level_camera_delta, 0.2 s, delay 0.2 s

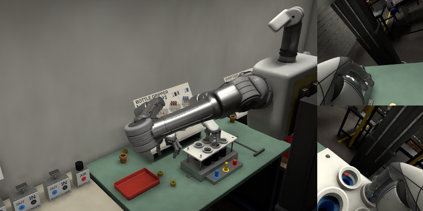R 280 872 1397, -3 100 -1, 63 1 -78, 21, tips 15 27 134, 26 64 136, 6 65 136, -12 46 60. L 35 824 1223, 1 100 0, -99 1 17, 54, tips 13 -16 134, 26 -86 135, 6 -86 135, -11 -44 71. Base. Camera 1016, 0 42 91, 100 1 0

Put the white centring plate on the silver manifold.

R499505500500500500485t498518496i499492497m499490496r500500501 L500500500500500500501t500500500m500500500r500500500 B500500500
